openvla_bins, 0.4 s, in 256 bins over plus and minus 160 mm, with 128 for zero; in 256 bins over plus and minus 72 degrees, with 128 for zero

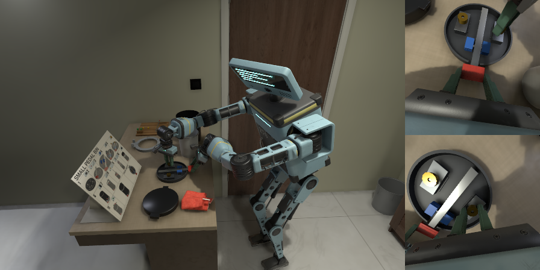R -199 169 1428, 5 87 50, -84 -23 48, 25. L -57 190 1396, -54 75 38, -8 -49 87, 49. Base. Camera 1773, -5 -87 -50

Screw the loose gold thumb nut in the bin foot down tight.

128 129 128 125 71 95 86 128 128 128 128 128 128 91 128 128 128
